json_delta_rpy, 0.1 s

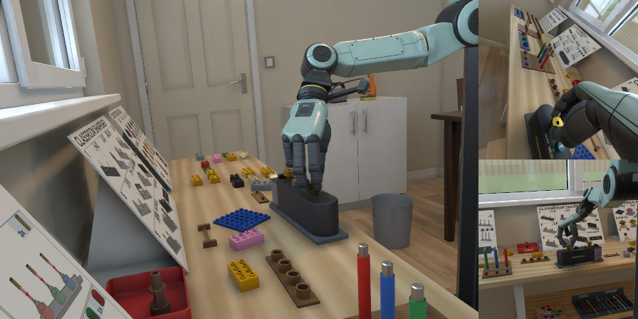R 504 -50 110, -1 0 -100, 84 55 0, 17, tips 19 39 149, 31 74 149, 8 76 150, -13 52 67. Base. Camera 955 542 325, -42 -88 -21, -89 45 -9

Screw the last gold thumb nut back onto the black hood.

{"arm": {"position": {"x": -0.3, "y": 0.1, "z": 0.0}, "rotation": {"roll": -0.1, "pitch": -0.2, "yaw": -4.9}, "grip": 0.03}}
